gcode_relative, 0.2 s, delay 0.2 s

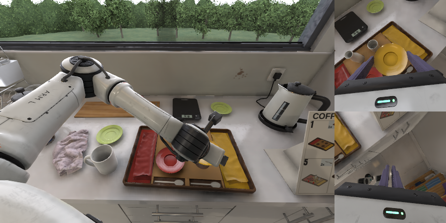R 326 -302 148, 14 -5 -99, -31 -95 0, 10. L 475 37 103, 59 -13 -79, -21 -98 0, 120. Base. Head 26 39. Camera 147 37 527, 70 34 -63, 44 -90 0

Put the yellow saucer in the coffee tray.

T2 G91 G1 X0.9 Y-1.6 Z-15.3 A0.0 B0.0 C0.0 S115.8
